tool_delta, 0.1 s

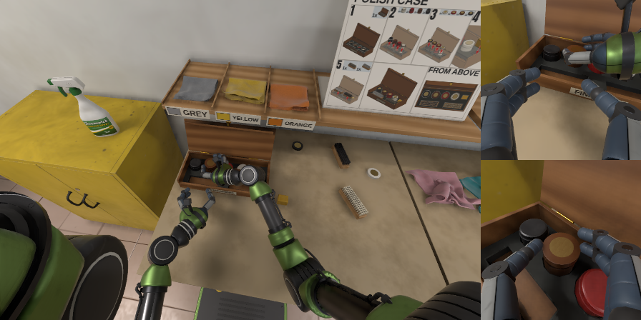R -127 663 477, -51 39 76, 78 -16 60, 49, tips 0 -33 146, 12 31 147, -12 33 147. L -158 641 324, -7 33 94, 100 -1 8, 56, tips 0 37 145, 12 -36 147, -12 -36 147. Base. Camera 1531, 0 80 60, 100 0 0

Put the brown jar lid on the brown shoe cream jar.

R498499501500500500497t500502500i500500500m500498500 L500500500500500500499t500499500i500500500m500500500 B500500500
